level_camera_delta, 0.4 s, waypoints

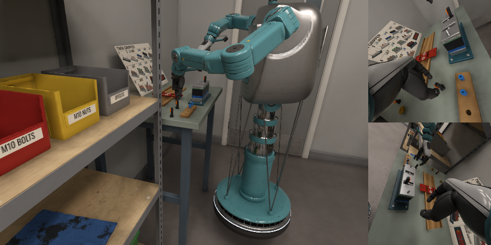R 114 189 1383, 0 100 -1, -75 0 -66, 15, tips 15 26 124, 15 68 125, 6 43 74. L -21 293 1066, 0 100 1, 29 1 -96, 19, tips 15 -23 124, 16 -70 125, 6 -44 73. Base. Camera 1210, 1 37 93, 100 -3 0

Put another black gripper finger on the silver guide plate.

R500500501500500500499t500501500i500500500m500500500 L500504500500500500492t500493499i500508499m500500499 B500499500
